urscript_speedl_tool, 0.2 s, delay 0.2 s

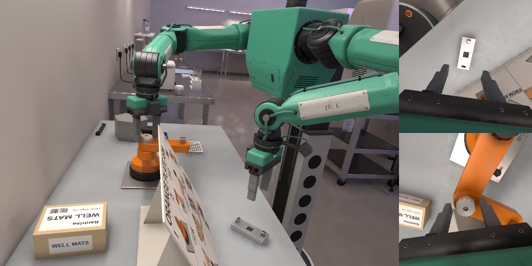R -131 307 793, 1 100 0, 74 0 67, 51. L 189 374 646, 0 100 0, -63 0 -78, 61. Base. Camera 515, 3 34 94, 100 -9 0

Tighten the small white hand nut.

speedl(in_tool([-0.002, 0.002, -0.004, -0.01, 0.00, -1.18]), a=5) # right
rq_move(137) # right
speedl(in_tool([0.000, 0.000, 0.000, 0.00, 0.00, 0.00]), a=5) # left
rq_move(114) # left
set_base([0.000, 0.000, 0.00])
